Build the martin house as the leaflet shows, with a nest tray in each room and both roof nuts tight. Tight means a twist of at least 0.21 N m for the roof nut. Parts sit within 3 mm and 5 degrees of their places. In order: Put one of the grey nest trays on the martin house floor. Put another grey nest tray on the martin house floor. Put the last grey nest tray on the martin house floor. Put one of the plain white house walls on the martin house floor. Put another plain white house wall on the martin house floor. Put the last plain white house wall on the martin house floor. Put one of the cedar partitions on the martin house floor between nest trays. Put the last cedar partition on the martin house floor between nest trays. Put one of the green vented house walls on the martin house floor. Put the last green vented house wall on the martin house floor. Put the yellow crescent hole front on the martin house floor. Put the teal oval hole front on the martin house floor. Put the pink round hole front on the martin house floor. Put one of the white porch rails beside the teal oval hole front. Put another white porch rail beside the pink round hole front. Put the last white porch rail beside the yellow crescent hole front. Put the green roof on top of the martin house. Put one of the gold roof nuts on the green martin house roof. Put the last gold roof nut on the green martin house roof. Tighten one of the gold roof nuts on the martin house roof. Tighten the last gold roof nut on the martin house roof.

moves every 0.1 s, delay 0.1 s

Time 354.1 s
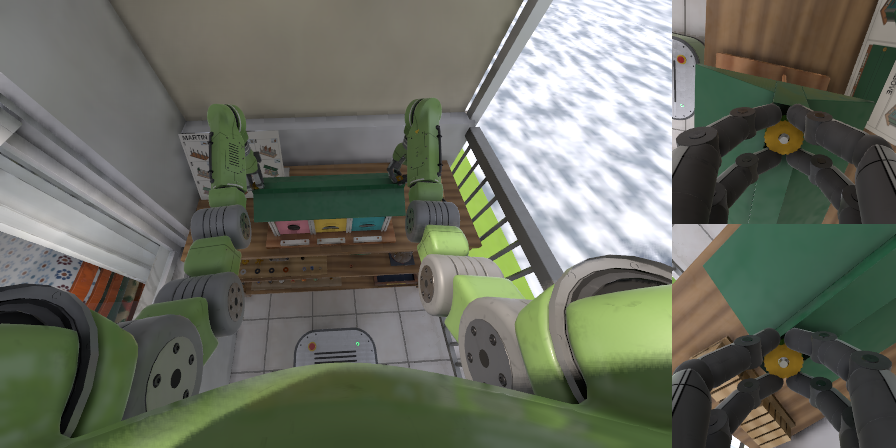C560 R558657390502600500422501563002t519490646i518509645m482509646r482491646e554609314 L430658384501600500482500598003t519509646i518490646m482491646r482510646e441604307

R500499499500510500500t500491501i500510501m500510501r500490501 L500498499501511500500t500510501i500491501m500490501r500509501
R500499499500502500500t499487501i500515501m500514501r500485501 Lt500512500i500488501m500487501r500512501
R500498498t500489500i500514501m500513501r500486501 Lt500510500i500489500m500489500r500510500
R500498498500500500500t500494500i500508501 L500499498500500500500i500494500
Rm500503500r500497500 L499499498500501500500
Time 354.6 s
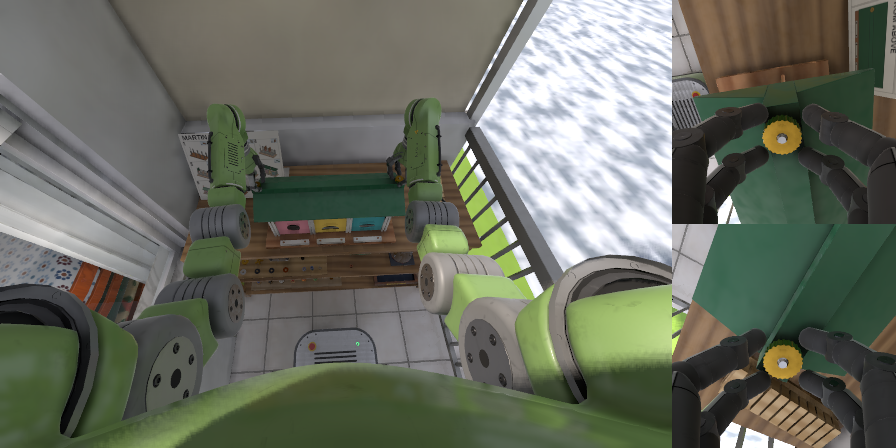C560 R558657390502600500442501581027t518478647i518521646m482521646r482479646e554609313 L430658384501600500509499600027t519522647i518479647m482479647r482521647e441604306

hold
hold
hold
R500499498500501500500t500496500i500504500m500504500r500496500 L501499498500479500500t500504500i500496500m500496500r500504500
R501498498 L501499497500459500500
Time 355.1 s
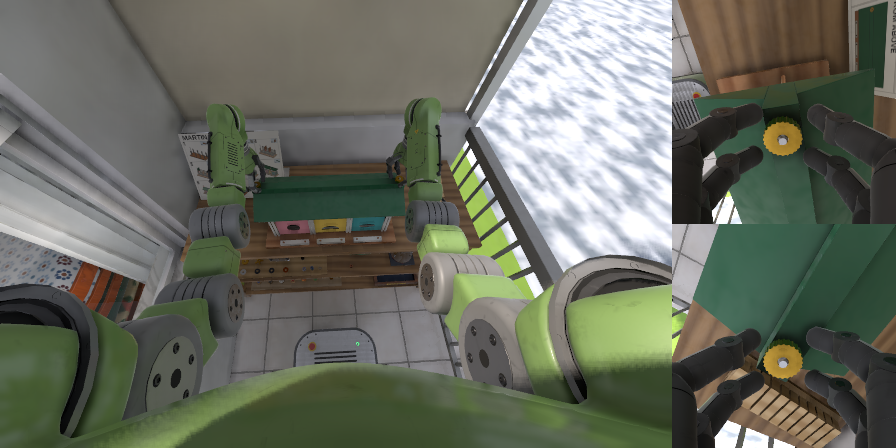C560 R558657390502600499442501582034t519475647i518525647m482525646r482475646e554609314 L430658384501600500498500600033t519525647i518476647m482475646r482524647e441604306

R504498500 L500499498500452500500
R507499503 L499500498500455500500i500498500
R508499504 L497499496500471500500r500501500
R508498503 L495498493
R505498501 L493498492
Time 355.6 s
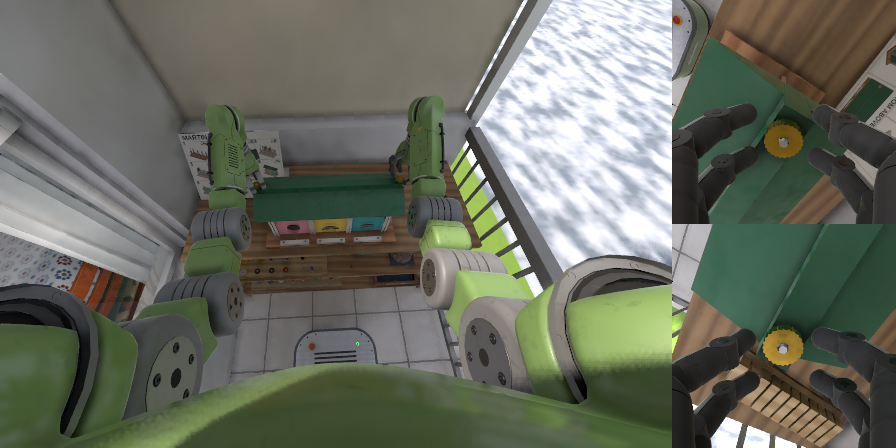C560 R561657392502600499442502582040t519472647i518528647m482528647r482472646e555607315 L428658384501600501440500580040t519528647i518472647m482472646r482528647e440606306

L492499492
L495499494500500500500
hold
L500499499
hold
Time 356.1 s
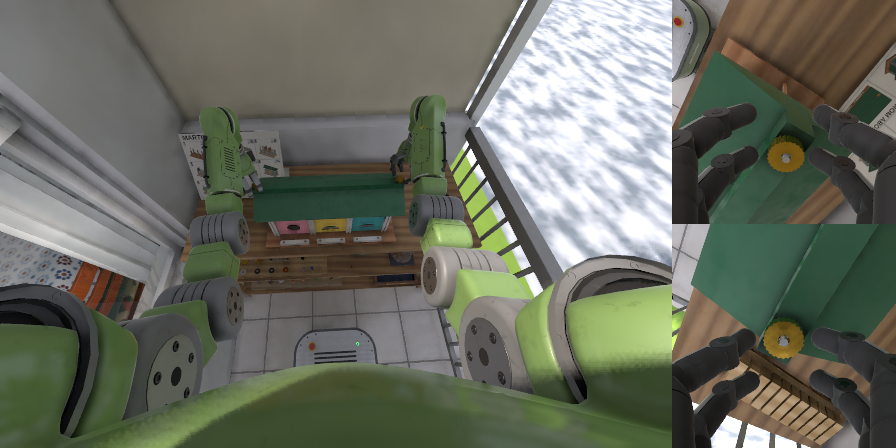C560 R562656392502600499442502582040t519472647i518528647m482528647r482472646e556607316 L425658382501600501440500580040t519528647i518472647m482472646r482528647e439608304

Rt500503500i500497500m500497500r500502500 Lt500496500i500503500m500503500r500497500
Rt500508500i500491500m500492500r500508500 Lt500491500i500509500m500508500r500492500
Rt500512500i500487500m500488500r500512500 L500499498t500487500i500513500m500512500r500488500
Rt500511500i500488500m500489500r500512500 L499499498500501500500t500494500i500511500m500511500r500489500
Rt500504498i500493497m500494498r500505498 Lt500494500i500506500m500505500r500500499
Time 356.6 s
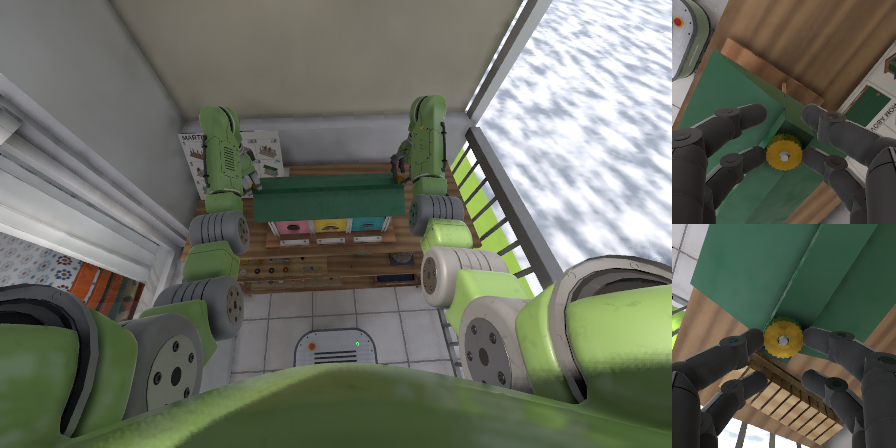C560 R562657392502600499442502582025t519480647i518521648m482519647r482481647e556607316 L425658382501600501440500580020t519518647i518481647m482480647r482522647e439607304

R500499498500501500500t500513493i500480490m500484492r500515492 Lt500497499i500503498m500505498r500494498
Rt500521489i500468483m500475486r500524486 Lt500492497i500509496m500512495r500487495
R500499499t500522490i500467483m500478488r500522488 L500499499500501500500t500489495i500515493m500519493r500479493
R500498499501501500500t500522489i500467483r500515492 L499499499500502500500t500489495i500515493m500521491r500477491
R500498498501506500500t500523489 L498499499500506500500
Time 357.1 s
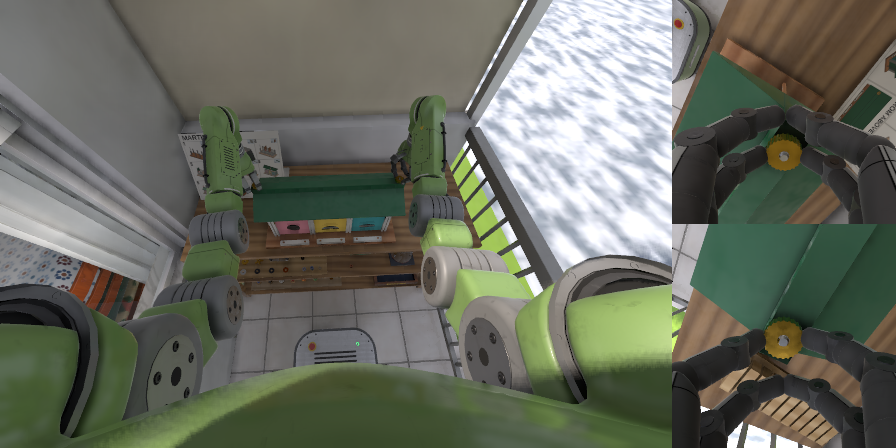C560 R562657392502600499443502582022t519481646i518519646m482505640r482494640e556607316 L425658382501600501442500581000t519507644i518494642m482481647r482520647e439607305

R501498498500511500500r500515492 L498498500500510500500t500496498i500506497m500520492r500479492
R501498497500513500500 L498498500500513500500t500497499i500505498m500519493r500480493
R500498497500513500500 L498499500500513500500m500518493r500481493
R500498497500509500500 L499499500501508500500i500504498
R500498498 Lt500498498r500482493
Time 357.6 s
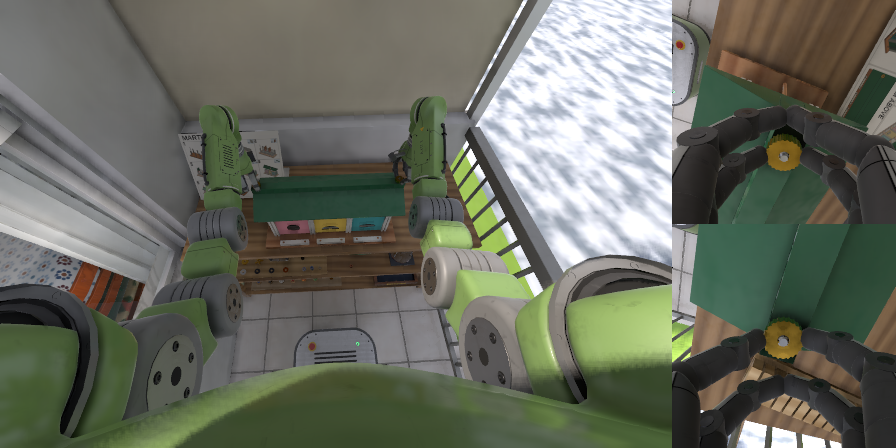C560 R562657391502600499461502592022t519481646i518519646m482505640r482494640e556608315 L425658383501600500458500591000t519507644i518495642m482481647r482520647e438606305

Lm500517494
Lt500498499i500503499r500483494
R500498499500501501500 L499498499500501500500t500496498i500505497m500519492r500480492
R500498498500506501500 L499499500500506500500t500494498i500507497m500522491r500478491
R501498497501512500500 L498499501500511500500
R501498496501515499500 L498499501500514500500t500495498
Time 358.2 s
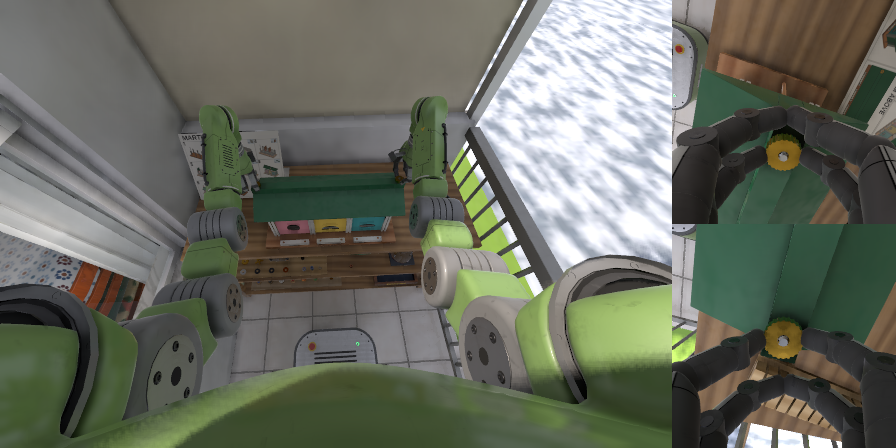C560 R562657391501600499466501594022t519481646i518519646m482505640r482494640e556608315 L425658383501600500464500593000t519507643i518495642m482480647r482519646e438605306

R501498496500514500500 L498499501500514500500t500496498i500506497m500521492r500480492
R501498497500509500500 L498499500500509500500t500497498m500520492r500481492
Li500505498m500519493r500481493
Li500504498r500482493
Li500505498m500520493r500481493
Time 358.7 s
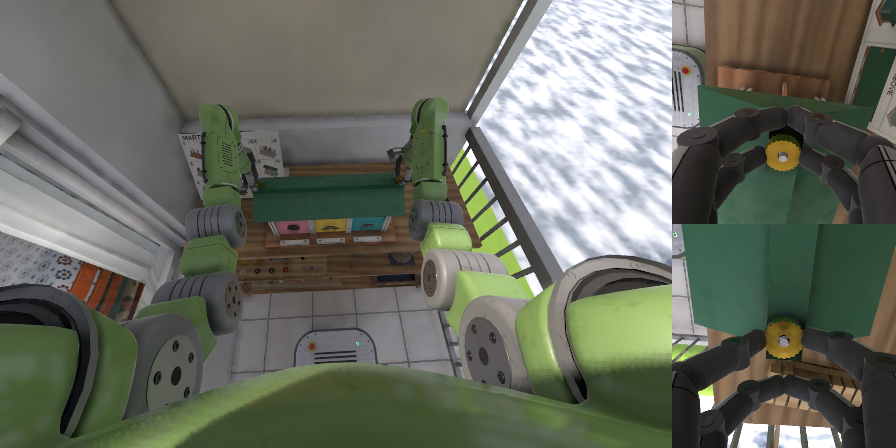C560 R563657391501600499482501598022t518481646i518520646m482505640r482494640e556609314 L425658384502600500480501598000t519507643i518495642m482480647r482519646e438604307

R500498498500501500500 L498499499501500501500t500496498i500506497m500521492r500480492
R501498498500506500500 L498498499501505501500t500495498i500507497m500522491
R501498497500512500500 L498498500500511500500r500480492
R501498496500515500500 L498498500500514500500i500506497
R501498496500514500500 L498498500501514500500t500496498m500521492
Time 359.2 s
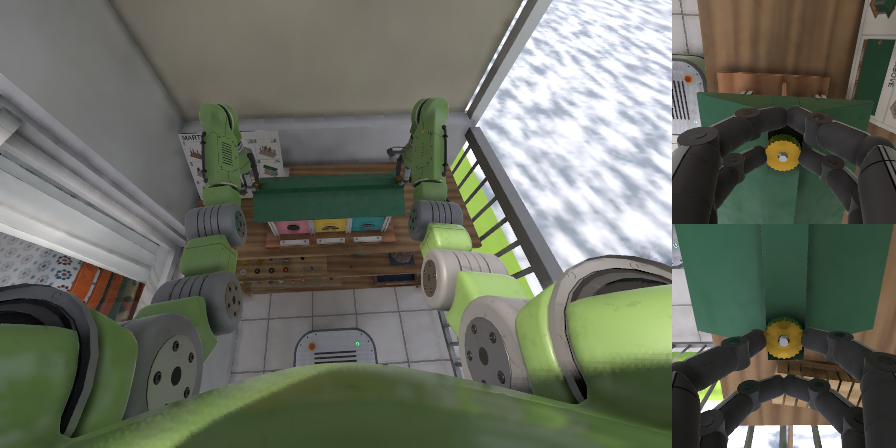C560 R563657390501600499493501600022t518481646i518519646m482505640r482494640e556609314 L425658384502600500491501600000t519507643i518495642m482480647r482519646e438604307

R501498497500509500500 L498498499501509500500r500480492
Li500505497m500520492r500481492
hold
Li500505498r500481493
R501498498500502500500 L499498498500501501500r500480492
R501499497500507500500 L499498499500506501500m500520492
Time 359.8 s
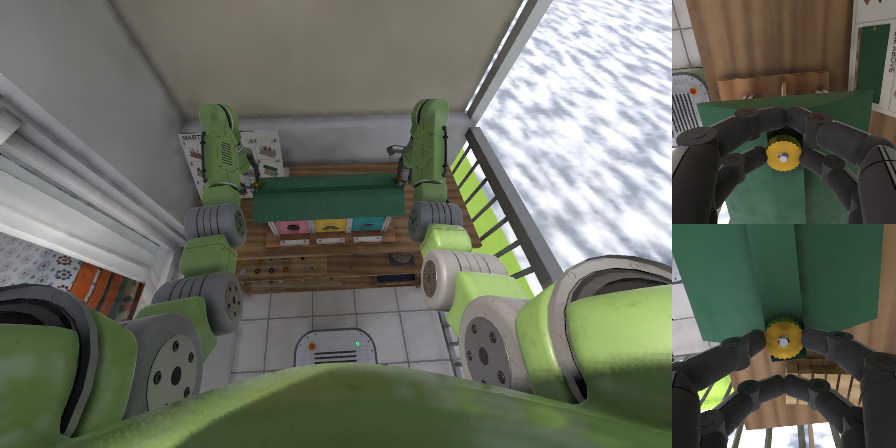C560 R563657390501600498503502600023t518481646i518520646m482505640r482494640e556610313 L425658384502600500501500600000t519507643i518495642m482480647r482520647e438603307

R501499496500512500500 L499498500500511500500i500506497
R501499496500515500500 L499498501500514500500
R500499496500515500500 L499498501500514500500
R501499497500509499500 L499498500500509500500
hold
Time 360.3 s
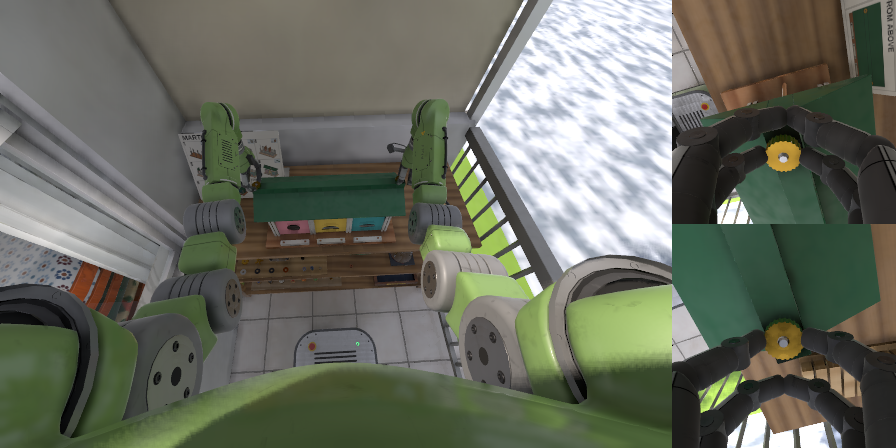C560 R563657389500600498524502597022t518481646i518519646m482505640r482494640e556611313 L426658385501600499522500598000t519507643i518495642m482480646r482520647e438602308

hold
R500499498500501500500t500517493i499475489m500488494r500512495 L499498499501506500500
R500498498t500506498i500491497m500496498r500504498 L499498501501512500500
R500498498500502500500t500499500i500501500m500501500r500499500 L500498501500514500500
Rt500499500i500501500m500501500 L500498501500514500500
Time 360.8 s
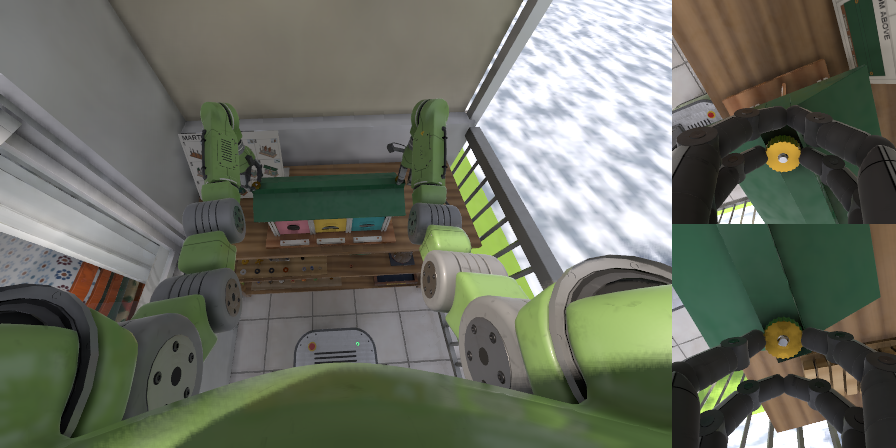C560 R563657389501600498526502597025t518479646i518520646m482506641r482493641e556611313 L426658385501600499536500593000t519507643i518495642m482480646r482520646e438600308

Rt500499500i500502500m500501500r500499500 L500498500500509500500
Rt500499500i500502500m500502500r500498500
R500499499500495500500t500495500i500505500m500508502r500492502
R500499499500489500500t501492500i500505500m500515504r500486504
R500499500501487500500t501495500i500504500m500516504r500485504
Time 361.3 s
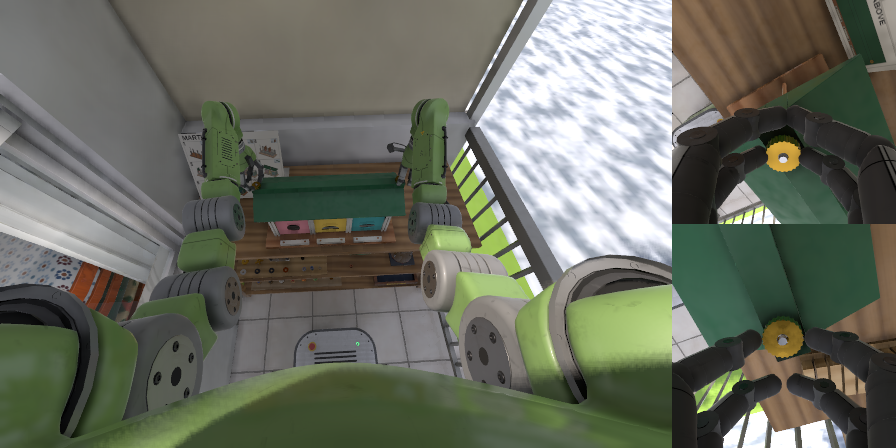C560 R563657389501600498521502598033t518475646i518524646m482511642r482488642e556611313 L426658385501600499543500590000t519507643i518495642m482480646r482520646e438600309

R500499500501489500500t500499500m500512503r500488503
R500499499500493500500m500507502r500493502
Ri500501500m500504501r500496501
hold
Rm500502500
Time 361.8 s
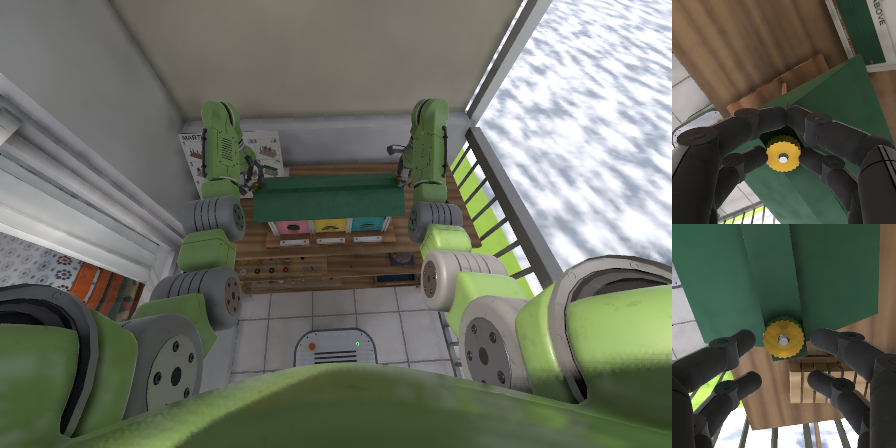C560 R563657390501600499507501600039t518472646i518528646m482527646r482473646e556610313 L426658385501600499543500590000t519507643i518495642m482480646r482520646e438600309

Rt500502500i500498500m500498500r500502500 L499498499501501500500
Rt500508500i500492500m500492500r500508500 L500499499501507500500
R499498499500501500500t500511500i500488500m500489500r500511500e500499502 L500499500500512500500e500492503
Rt500511500i500488500m500489500r500511500 L500499500500509500500
Rt500505498i500492497m500492497r500507497
R500499498t500515493i500479490m500482491r500517492 Lm500520492
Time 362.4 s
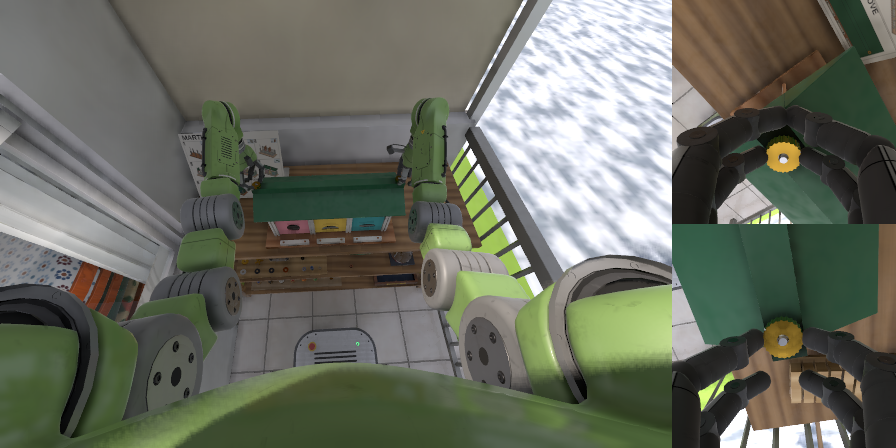C560 R563656390501600499508501600025t518479648i518520648m482516646r482484646e556610314 L426658386501600499553500584000t519507643i518495642m482480646r482520646e438598309

R500499498500501500500t500523488i500468482m500474485r500526485
Rt500523489i500467483m500478488
R500498498500501500500t500525488i500465482m500481490r500519490 Lr500480492
R499498497500506500500m500482491
R499498496500511500500
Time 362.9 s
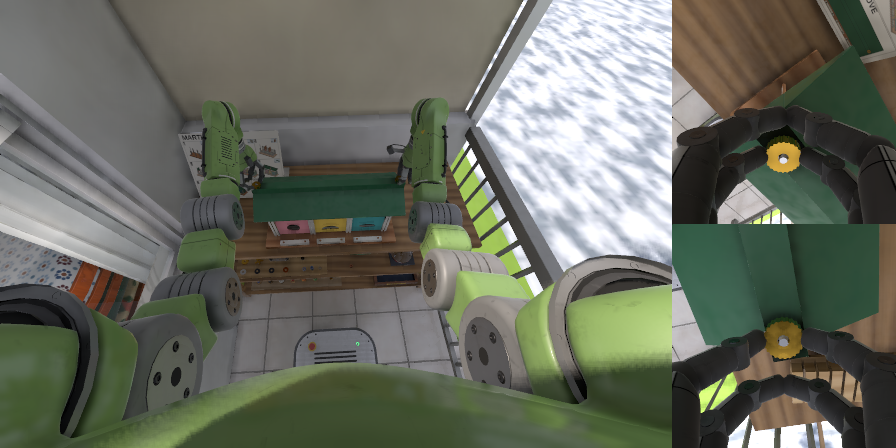C560 R563657390501600498511502599023t518481646i518520646m482505640r482494641e556610313 L426658386501600499554500584000t519507643i518495642m482480646r482520646e438598309

R499498496500513500500
R499498496500512500500
R499497497500508500500
hold
hold
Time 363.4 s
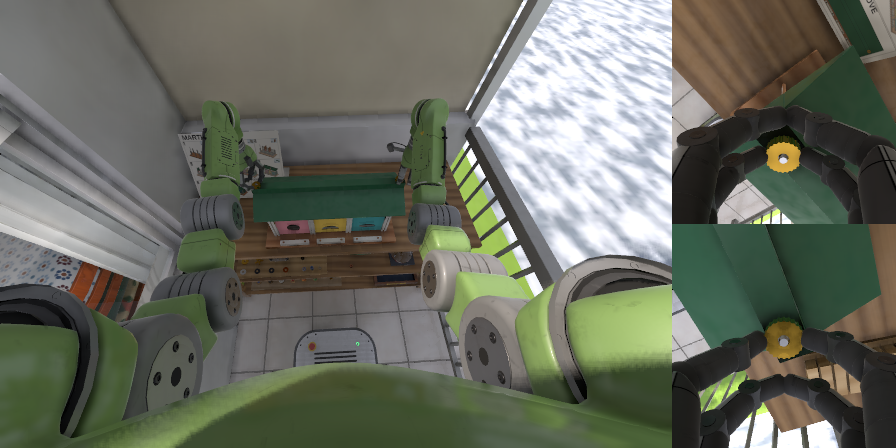C560 R563657389501600498529502596022t517481646i518519646m482505641r482495641e556611313 L426658386501600499554500584000t519507643i518495642m482480646r482520646e438598309

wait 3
R499496498
hold
hold
Rt501513495i499481493m500490495r500510495 L500498498t500498499i500503498m500518493r500482493
R499495498t500501500i500499500m500499500r500501500 Lt500507501i500493502m500508497r500493497
R499496498501501500500t500499500i500501500m500501500r500499500 L500498498500501500500t500517503i500481504m500496499r500504499
R500497498t500499500i500501500m500501500r500499500 Lt500519503i500478504m500492500r500508500
R500499498500501500500t500499499i500502499m500502499r500499499 Li500483503m500492500r500509500
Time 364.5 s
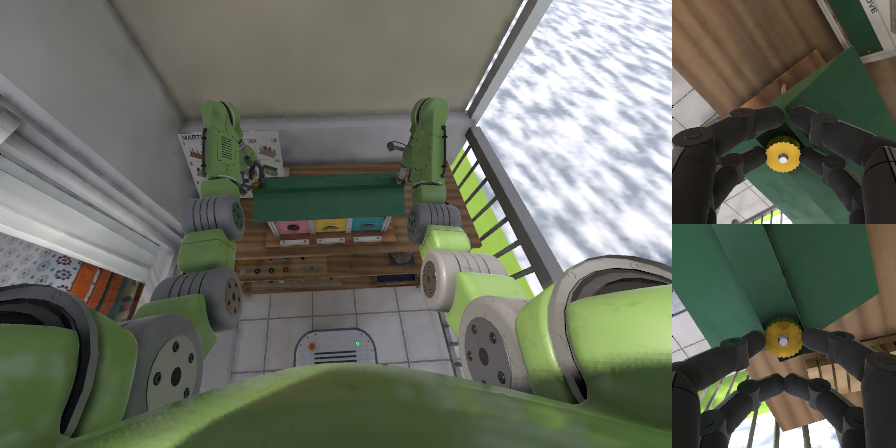C560 R563656389501600499529501596026t517479646i518521647m482506642r482493642e556611313 L426658385501600499554500584010t519515644i518489644m482479646r482521646e439598308

R500500498499500500500t500498500i500502500m500502500r500498500 L500499497500499500500m500494501r500506501
R500500499500494500500t500493500i500507500m500514503r500487503 L500499497500493500500m500498500r500502500
R501500501500488500500t501494501i500505500m500516504r500484504 L499500497500486500500i500499500
R501499501500485500500i500504500m500515504r500485504 L499500496500483500500
R501498500500486500500m500509502r500491502 L499499496500483500500
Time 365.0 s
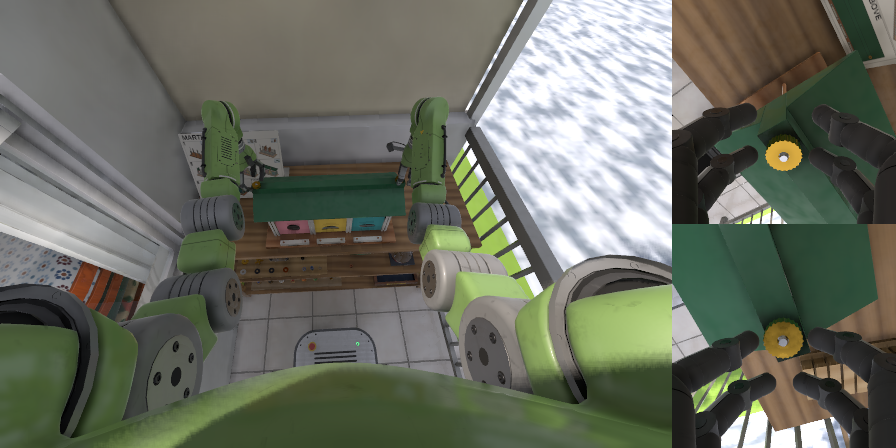C560 R563656389501600498521501598037t517473646i518526646m482517644r482483644e556611313 L426657385501600499545500589040t519528646i518472647m482472646r482528646e438599308

R500498499500492500500m500505501r500495501 L499499496500484500500
R500499498m500503501r500497501 L499499495500484500500
L499500495500484500500
L499499496500485500500
Rm500501500r500499500 L500499498500490500500
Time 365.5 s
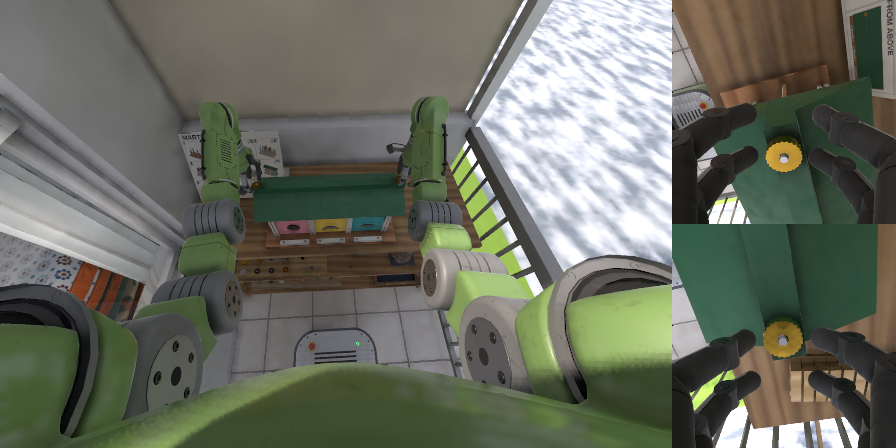C560 R563656390501600498508502600039t518472647i518528646m482527647r482473647e556610314 L425657385501600500515500599040t519528646i518472646m482472646r482528646e438601307

hold
hold
L500499498
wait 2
R500499498
R500500498
hold
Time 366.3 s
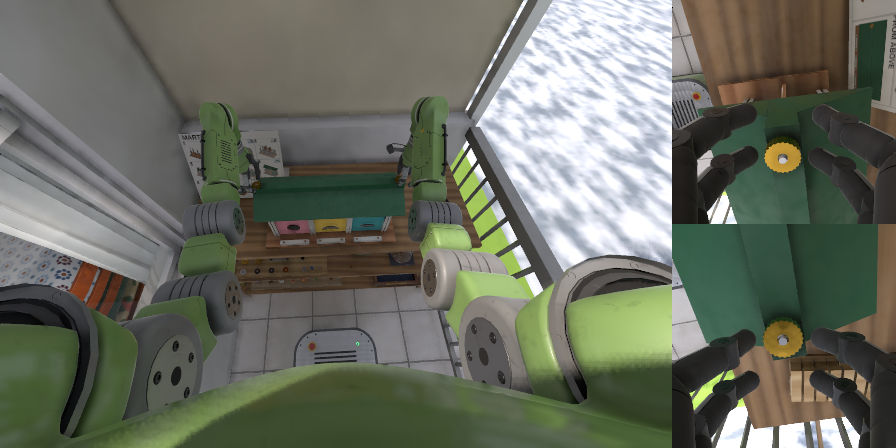C560 R563656390501600498508502600039t518472647i518528646m482528647r482472647e556610314 L425657384501600500506500600040t519528646i518472646m482472646r482528646e438601307

hold
hold
R501500498t500506500i500495500m500494500r500506500 L501499498t500495500i500505500m500505500r500495500
Rt500512500i500489500m500489500r500512500 L502500498t500489500i500511500m500510500r500490500
Rt500512500i500488500m500488500r500512500 L502500498500501500500t500489500i500512500m500511500r500489500
R501499498501501501500t500502499i500497499m500497499r500504499 Lt500496500i500504500m500505500r500495500
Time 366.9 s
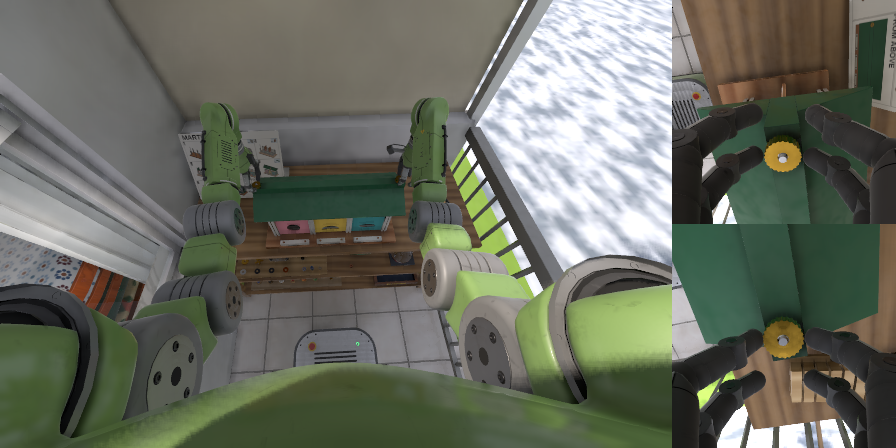C560 R563656390501600498508502600026t518480648i518521647m482519647r482481647e556610314 L425658384501600500507500600022t519518646i518481647m482479647r482521647e438602307

Rt500510495i500486494m500487494r500513494 Lt500496498i500507497m500508497r500492497
R500500499t500519491i500473487m500477488r500523488 L500499499t500489495i500517492m500520492r500480492
Rt500524488i500467483m500472485r500527484 L500498499500501500500t500481490i500528485m500531484r500468484
R500498499500501500500i500468484m500482490r500518490 L500498499501502500500t500484491i500524487m500533483r500467483
R500498498500506500500t500526489i500466484m500482491r500518491 L500498499501506500500t500490494i500515492
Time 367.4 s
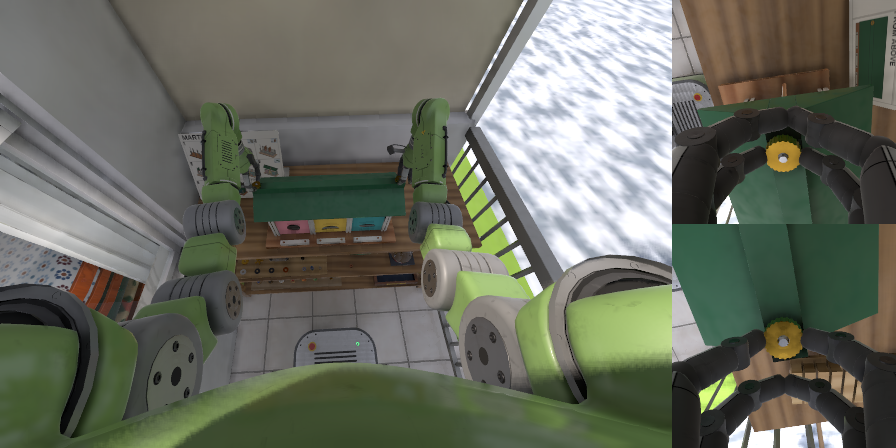C560 R563657390500600499509501600023t518481646i518520645m482505640r482495640e557610313 L426658384501600500509500600000t519507641i518497639m482480646r482519646e439602307

R501498497500511500500 L500497500500510500500t500490495i500514493
R500498497500513500500 L501497501500513500500
R500498497500513499500 L501498501500513500500
R500498497500509499500 L501498500500508500500
hold
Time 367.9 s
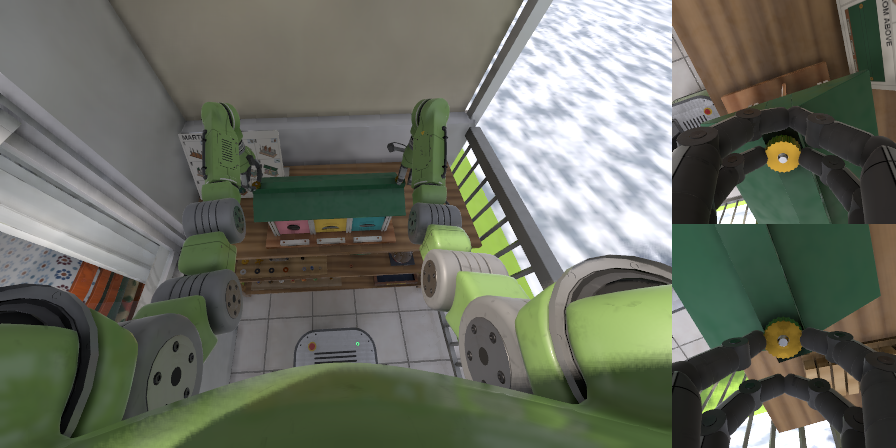C560 R563656389501600498528502596022t517481646i518519646m482505641r482495641e556611313 L426658385501600500527500596000t519508642i518497640m482480646r482519646e439600308

hold
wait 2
Rt501523490i499470486m500484492r500517491 L501498499500507499500
R500497499t501511496i500485495m500492496r500508496 L501498500500513499500
Rt500499500i500500501m500499500r500500501 L501498500500514500500
Ri500501500m500501500r500499500 L501497500500514500500
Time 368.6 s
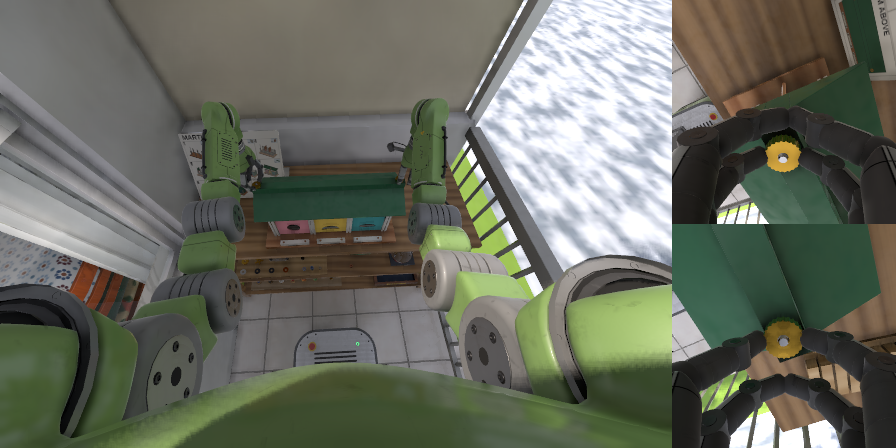C560 R563656389501600498529502596023t517481647i518520646m482506641r482495641e556611313 L426658385502600499536500593000t519508642i518497640m482481646r482519646e439600308

R500498498501502501500t500499500i500502500m500501500r500499500 L501498500500509500500
R500499498501501501500t500499499i500502499m500502499r500498499
R501499499500494500500t500498500i500504500m500503500r500497500
R501500500500487500500t501493500i500507500m500514503r500485503
R501500500500485500500i500505500m500516504r500484504
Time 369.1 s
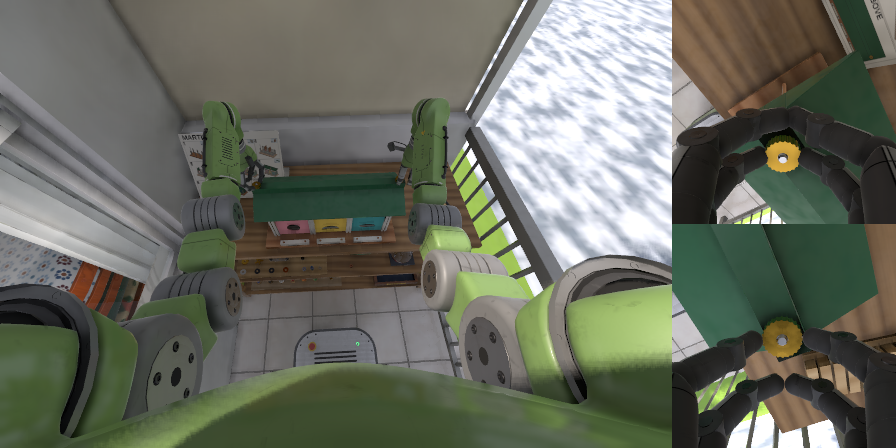C560 R563656389500600499526501596030t517477647i518523646m482508641r482492642e556611313 L427658386501600499548500588000t519508642i518497640m482480646r482519646e439599309

R501499500500486500500t501497499m500515503r500485503
R500498500500491500500t501500500i500501500m500509502
Rr500495501
Rm500503501
hold
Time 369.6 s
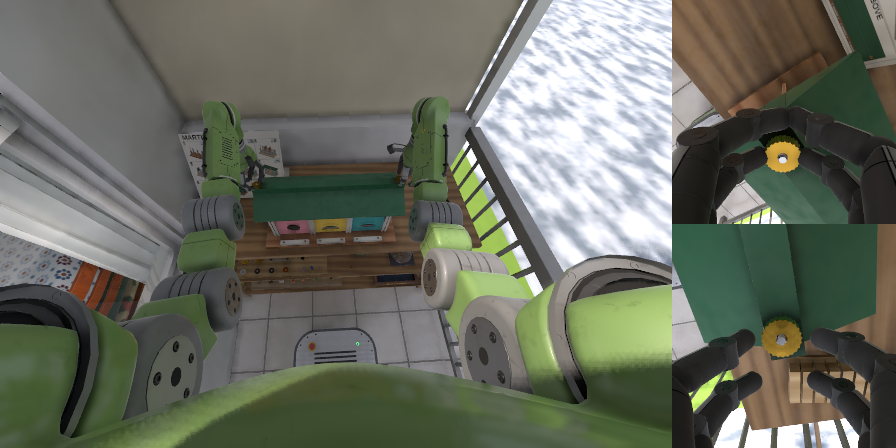C560 R563656390500600499507501600039t519472647i518527646m482527646r482473646e557610314 L427658385501600499547500588000t519508642i518497640m482480646r482519646e439599309

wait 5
Rt500504499i500497500m500497500r500503500 L500497498t500491495i500513492m500531484r500469484
R501500497t500510499i500492500m500491500r500508500 Lt500498499i500504498m500522491r500479491
R501500497500501499500t500512500i500489500m500488500r500511500 L501497498501502500500t500511503i500487504m500504498r500496498
R500499497t500508500i500492500m500492500r500508500 Lt500519505i500476507m500493501r500508501
Rt500505498i500492497m500493497r500508497 Lt500518504i500477506m500492501r500509501
